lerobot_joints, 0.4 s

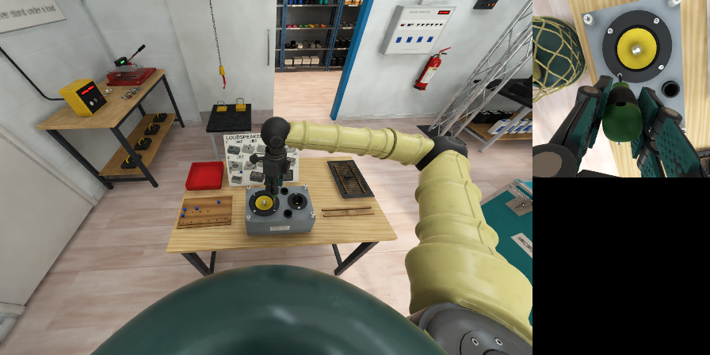R joints 83 42 99 128 -92 -98 25, 552 -75 312, 0 -1 -100, 87 -50 1, 30. Torso joints 804. Base. Head -5 48. Camera 128 -7 831, 67 -6 -74, -9 -100 0
{"j1.pos": 82.8, "j2.pos": 42.1, "j3.pos": 99.5, "j4.pos": 128.0, "j5.pos": -91.5, "j6.pos": -97.6, "j7.pos": 25.2, "grip.pos": 27, "t1.pos": 804.5, "forward.pos": 0.0, "left.pos": 0.0, "turn_left.pos": 0.0, "pan.pos": -5.0, "tilt.pos": 48.0}

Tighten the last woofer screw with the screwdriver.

{"j1.pos": 81.7, "j2.pos": 42.3, "j3.pos": 100.0, "j4.pos": 127.8, "j5.pos": -91.9, "j6.pos": -97.6, "j7.pos": 40.8, "grip.pos": 0, "t1.pos": 808.2, "forward.pos": 0.0, "left.pos": 0.0, "turn_left.pos": 0.0, "pan.pos": -4.9, "tilt.pos": 48.0}
